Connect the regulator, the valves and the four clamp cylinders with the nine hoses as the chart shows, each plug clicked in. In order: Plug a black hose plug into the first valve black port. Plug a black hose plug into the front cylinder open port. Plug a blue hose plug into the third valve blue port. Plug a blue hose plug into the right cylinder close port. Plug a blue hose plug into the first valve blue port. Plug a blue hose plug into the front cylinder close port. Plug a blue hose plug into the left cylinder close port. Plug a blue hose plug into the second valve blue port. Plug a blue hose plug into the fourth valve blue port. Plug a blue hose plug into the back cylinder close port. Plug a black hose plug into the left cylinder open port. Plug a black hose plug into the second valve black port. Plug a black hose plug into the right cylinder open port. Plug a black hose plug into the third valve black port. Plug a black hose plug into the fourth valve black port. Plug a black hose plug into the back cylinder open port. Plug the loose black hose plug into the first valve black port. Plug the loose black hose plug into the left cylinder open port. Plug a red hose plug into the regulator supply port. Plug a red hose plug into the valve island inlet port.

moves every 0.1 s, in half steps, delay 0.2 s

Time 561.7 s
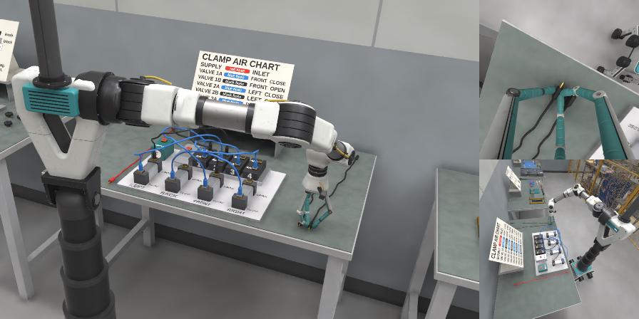C529 R573739572500600499408500538006t500486697i504506695m496506695e538617505

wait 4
R497496500
hold
R496496501
hold
hold
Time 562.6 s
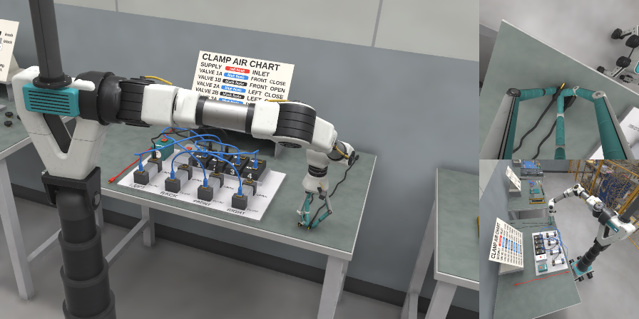C529 R573739572500600499408500538004t500487697i504506695m497505695e538617505

hold
R495494494
R493492485
R489492468500498500500
R485492450500494500500e493490462
R480496431500490500500e487488449
R476498416500488500500
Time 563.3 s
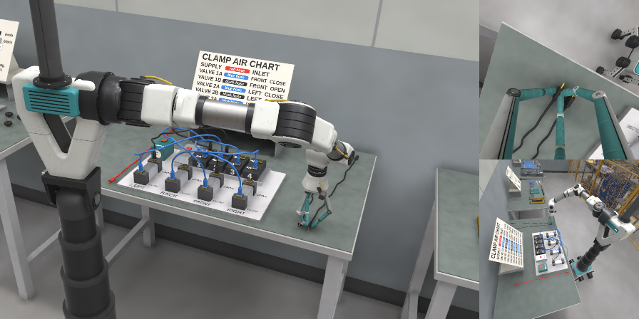C529 R572739570500600500408500538004t500487697i504506695m497505696e537616504

R471500407500488500500
R468500403500486500500
R466498404500486500500e473476435
R464498405500486500500e471478436
R466496407501486502500e470480437
